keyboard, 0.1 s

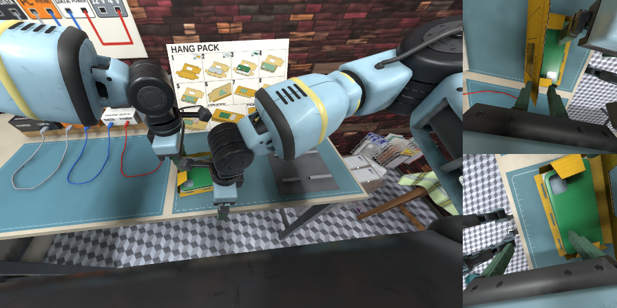R -33 415 178, -15 99 1, -10 -2 99, 108. L -139 347 252, 0 100 0, 11 0 -99, 31. Base. Head -6 52. Camera 440, 0 79 62, 100 0 0

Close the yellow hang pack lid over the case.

L> x1
